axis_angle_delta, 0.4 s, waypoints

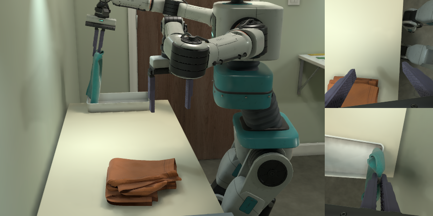R 641 -357 1012, 18 4 -98, 96 19 19, 8. L 287 181 942, 3 -8 -100, -93 -36 0, 109. Base. Camera 230 1459 1344, 6 -95 -30, -100 -6 0

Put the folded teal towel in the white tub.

right position: 0.2 0.1 -1.4; rotation: 0.04 -0.71 0.71 0.7; gripper: 0.4
left position: 0.0 0.0 0.0
